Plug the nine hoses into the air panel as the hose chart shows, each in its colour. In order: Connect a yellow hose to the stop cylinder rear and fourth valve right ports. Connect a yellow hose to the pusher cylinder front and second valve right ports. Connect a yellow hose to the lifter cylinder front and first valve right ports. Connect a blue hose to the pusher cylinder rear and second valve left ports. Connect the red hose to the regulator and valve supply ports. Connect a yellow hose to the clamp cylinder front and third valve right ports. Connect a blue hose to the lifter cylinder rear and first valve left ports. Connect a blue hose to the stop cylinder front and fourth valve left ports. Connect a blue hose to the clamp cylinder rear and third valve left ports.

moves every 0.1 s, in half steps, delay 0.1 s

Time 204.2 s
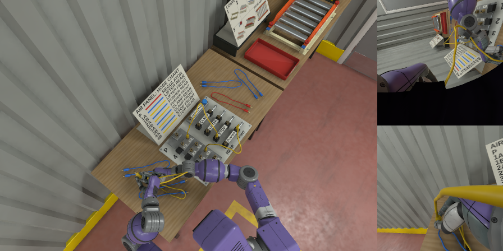C565 R446846324444556439426500567002t515533624i516557625m507544563r490542556e565826326 L444774315427542555440501420001t514464624i516441626m507455563r490457556e435818256

R538464523504488497500e522484509 L517510497477498469500t504473488i504529486e487452491
R538462523504488497500e521484508 L517510497478496467500t504476490i501525488e487454489
R536464522501488498500e519484507 L517510497478496467500t505472488i505528486m500500501r500500501e488458488
R538466523502488496500 L515512496477496469500t504480492i503521491e488462488
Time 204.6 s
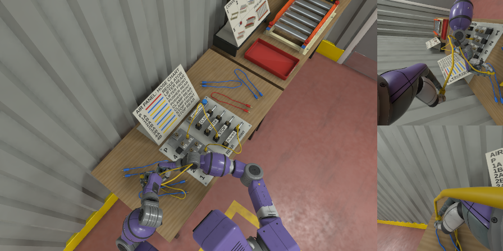C565 R454838328451559436420500561002t515533624i516557625m507544563r490542556e570822328 L448777314438565543443501418001t514464624i517441626m506454562r490457555e432807254

R538464523504488497500 L516510499479498470500t503483494i502519493e489464486
R538464523504488497500 L516510499480496468500t503484495i503517494e490466484
R538466523504490497500 L515510496479496465500t502482494i503519493e489470481
R538464523504490497500 L515512496479496465500t502484495i503517494e488472479
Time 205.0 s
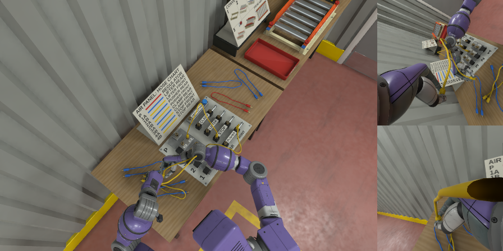C565 R463831333457561433416500554002t515533624i516557625m507544563r490542556e573819329 L452780313454584530446500416002t516465624i516441626m506454562r490457556e430799251

R536464522504488497500 L514512498480496468500e491478482
R536464522503488499500 L514512498482498469500t501484494i503517493e490482479
R536466522503488499500 L514514498481498466500e489482477
R536466522504488497500 L514512498481496466500t500482493i503519492e492482480
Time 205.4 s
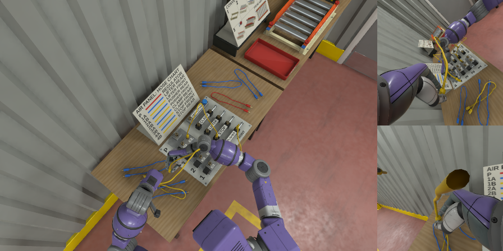C565 R471823338463563432412499547002t515533624i516557625m507544563r490542556e576815330 L456784311475596515448500415002t517465624i516441626m506454563r490457556e428794247

R536464522504488497500 L514512498483496467500t500484495i503517494e493488483
R538462523504488497500 L514514498481496466500e495502491
R539468521504490497500 L514516498481496466500e499514502
R538460523504490497500 L514514498483496467500
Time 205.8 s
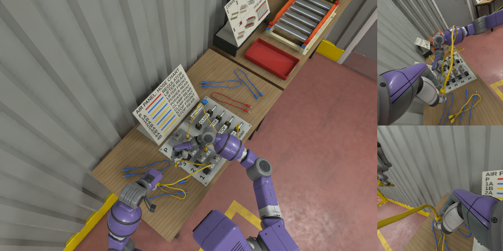C565 R479816342470565430408500539002t515533624i516557625m507544563r490542556e576810331 L460787310499600501451500413002t516465625i516441626m506454563r490457556e426792244

R538466523504488497500 L515516496483496467500
R535464520503488499500 L515516496483496467500
R537464520503488499500 L514518498482496464500
R538464523504488497500 L514518498484496465500
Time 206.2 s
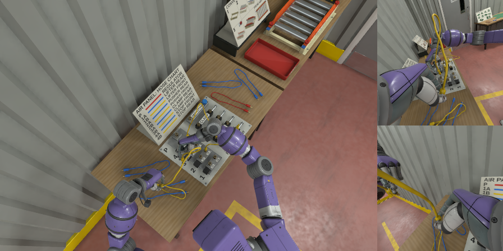C565 R487808347476567430405500532002t515533624i516557625m507544563r490542556e576805332 L465790309523597489454501411002t516465625i516441626m506454563r490457556e426796245

R538466523504488497500 L514518498484496465500
R536466522505490498500 L513516495483496467500
R535466520504490500500 L513516495483496467500
R531468518503490499500 L513516497486496471500t499484494i503518493
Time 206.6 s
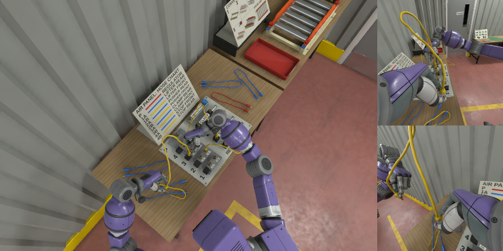C565 R495801351482570430403500524002t515533624i516557625m507544563r490542556e574799331 L469793308547586478457501410002t516465625i516441626m506454563r490457556e426803245

R526476515503492499500e487462498 L510514498487498476500
R519480512503494499500 L508510497492498480500
R514486507501496498500 L507508499494498486500
R509492504501496498500
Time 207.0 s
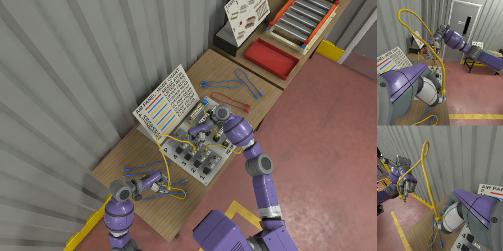C565 R501796354486571431402500519002t515533624i516557625m507544563r490542556e572792331 L471795307561575473459501409002t515465624i516441626m506454563r490457556e426808243

hold
hold
L501500498
hold
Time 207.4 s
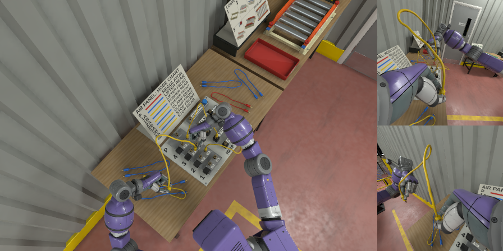C565 R502795355488571431402500518002t515533624i516557625m507544563r490542556e571790330 L472795307562573472459500409002t515465624i516441626m506454563r490457556e426810243

hold
hold
hold
hold
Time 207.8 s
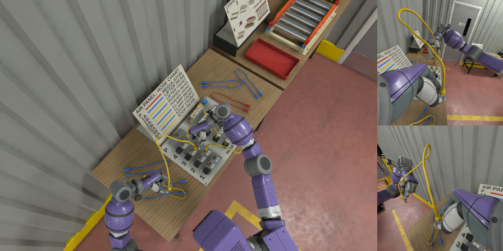C565 R502795355488571431402500518002t515533624i516557625m507544563r490542556e571790330 L472796307562573472459500409002t514465624i516441626m506454563r490457556e426810243

hold
hold
hold
hold
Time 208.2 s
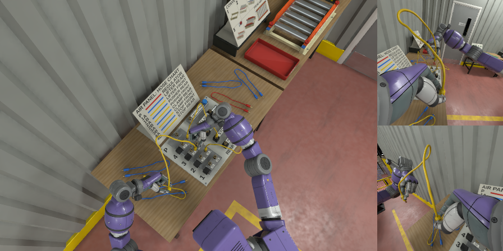C565 R502795355488571431402500518002t515533624i516557625m507544563r490542556e571790330 L472796307562573472459500409002t514465624i516441626m506454563r490457556e426810243

hold
hold
hold
hold
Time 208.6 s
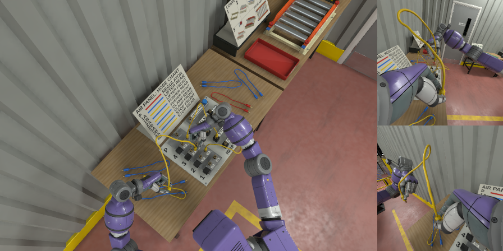C565 R502795355488571431402500518002t515533624i516557625m507544563r490542556e571790330 L472796307562573472459500409002t514465624i516441626m506454563r490457556e426810243

Lt502483495
hold
hold
hold
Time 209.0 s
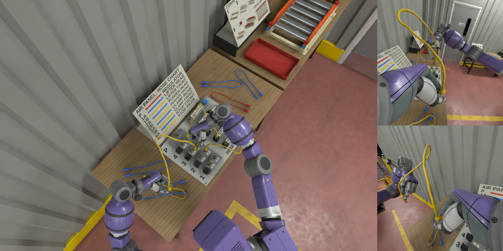C565 R502795355488571431402500518002t515533624i516557625m507544563r490542556e571790330 L472796307562573472459500409002t514465625i516441626m506454563r490457556e426810243

hold
hold
hold
hold
hold
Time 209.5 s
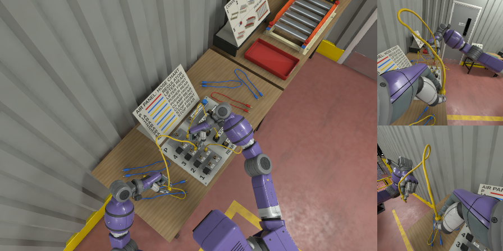C565 R502795355488571431402500518002t515533624i516557625m507544563r490542556e571790330 L472796307562573472459500409002t514465625i516441626m506454563r490457556e426810243

Rt505526489i505477489m500501499r500501500
hold
hold
hold
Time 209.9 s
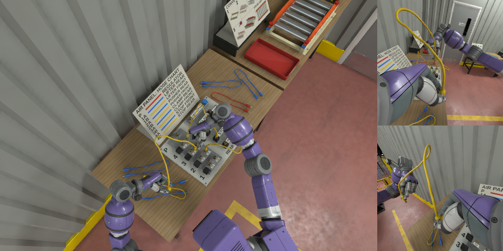C565 R502795355488571431402500518002t517534624i516557625m507545562r490543556e571790330 L472796307562573472459500409002t514465625i516441626m506454563r490457556e426810243

Rt502525490
hold
hold
hold
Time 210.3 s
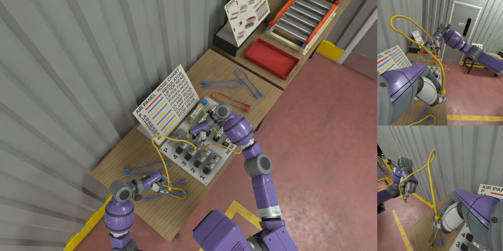C565 R502795355488571431402500518002t518534624i516557625m507545562r490543556e571790330 L472796307562573472459500409002t514465625i516441626m506454563r490457556e426810243

hold
Rt500525490
Lt503483494i503517494
hold
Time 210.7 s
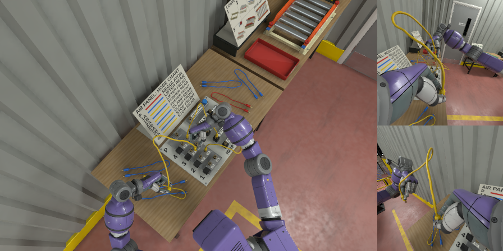C565 R502795355488571431402500518002t518534624i516557625m507545562r490543556e571790330 L472796307562573472459500409002t514465625i516441626m506454563r490457556e426810243

hold
hold
hold
hold
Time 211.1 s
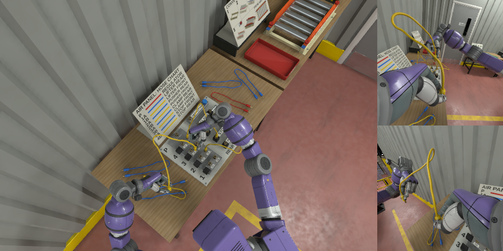C565 R502795355488571431402500518002t517534624i516557625m507545562r490543556e571790330 L472796307562573472459500409002t516465625i516441626m506454563r490457556e426810243

hold
hold
hold
hold
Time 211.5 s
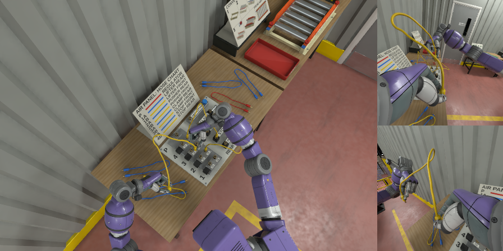C565 R502795355488571431402500518002t517534624i516557625m507545562r490543556e571790330 L472796307562573472459500409002t516465625i516441626m506454563r490457556e426810243

hold
hold
Rt500525490i505476489 Lt500484494i503518493
hold
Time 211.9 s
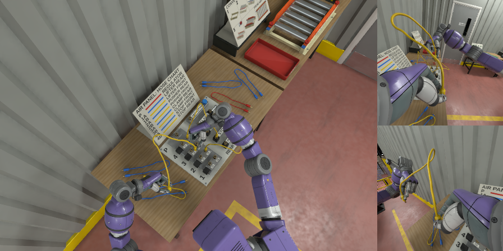C565 R502795355488571431402500518002t517534624i516557625m507545562r490543556e571790330 L472796307562573472459500409002t516465625i516440626m506454563r490457556e426810243

hold
hold
hold
hold
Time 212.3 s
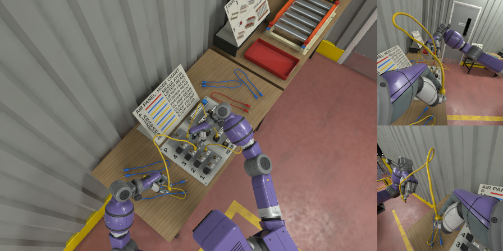C565 R502795355488571431402500518002t516534624i516557625m507545562r490543556e571790330 L472796307562573472459500409002t515465624i516441626m506454563r490457556e426810243

hold
hold
hold
hold
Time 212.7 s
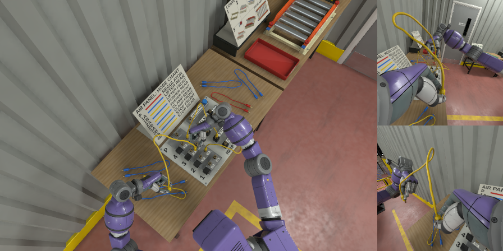C565 R502795355488571431402500518002t516534624i516557625m507545562r490543556e571790330 L472796307562573472459500409002t515465624i516441626m506454563r490457556e426810243

hold
hold
hold
hold
Rt500524490
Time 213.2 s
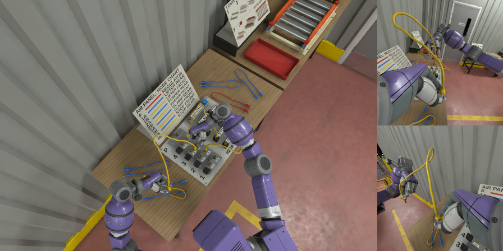C565 R502795355488571431402500518002t516534624i516557625m507545562r490543556e571790330 L472796307562573472459500409002t515465624i516441626m506454563r490457556e426810243

hold
hold
hold
hold
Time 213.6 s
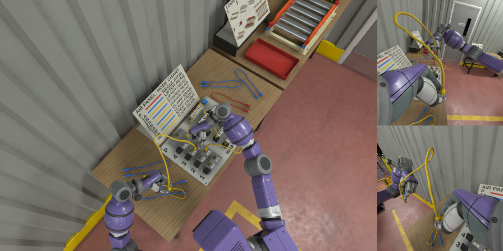C565 R502795355488571431402500518002t515534623i516557625m507545562r490543556e571790330 L472796307562573472459500409002t515465624i516441626m506454563r490457556e426810243

B500498500
B501495501
B502492502
B503489503
